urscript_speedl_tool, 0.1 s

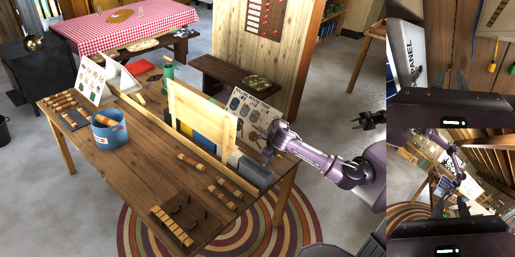R 923 1077 1358, -94 0 -33, -23 -72 66, 32. L 442 1292 1280, 0 100 0, 74 0 67, 28. Base. Camera 1339, -1 63 78, 100 1 0

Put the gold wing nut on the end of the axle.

speedl(in_tool([0.000, 0.000, 0.000, 0.00, 0.00, 0.00]), a=5) # right
rq_move(182) # right
speedl(in_tool([-0.005, -0.006, 0.060, 0.00, 0.00, 0.00]), a=5) # left
rq_move(190) # left
set_base([0.000, 0.000, 0.00])
